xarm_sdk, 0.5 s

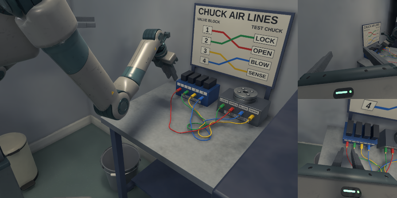R 697 -143 145, 52 0 -85, 1 -100 0, 30. L 589 322 365, 84 -54 -7, -54 -84 -2, 128. Base. Camera -135 -795 629, 62 61 -50, 69 -72 -2
right.set_servo_cartesian([697.0, -143.0, 145.5, 180.0, -31.4, 0.6])
right.set_gripper_position(197)
left.set_servo_cartesian([589.0, 321.9, 364.9, -165.8, -85.9, -46.9])
left.set_gripper_position(850)
base.move(0.0, 0.0, 0.0)

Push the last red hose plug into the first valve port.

right.set_servo_cartesian([642.8, -143.0, 197.2, 179.9, -31.0, 0.6])
left.set_servo_cartesian([589.1, 321.9, 364.9, -165.7, -85.9, -47.1])
base.move(0.0, -0.1, 0.0)
